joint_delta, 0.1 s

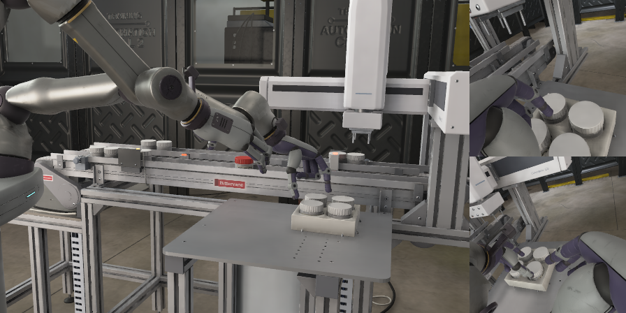R joints -14 45 101 -36 -12 76, 657 0 205, 6 78 -62, 97 -18 -13, 106, tips 16 -12 136, 28 115 137, 6 116 138, -18 116 134. L joints -9 78 42 -62 33 89, 830 129 88, 22 -26 -94, -82 -57 -4, 46, tips 16 -4 137, 27 -98 138, 6 -35 91, -11 -29 83. Camera 723 -1013 378, -7 98 -18, 100 7 1

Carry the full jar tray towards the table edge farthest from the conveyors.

R503530495522440552500t500500500 L517487508482507535501t500501500i500499500m500498507r500499504
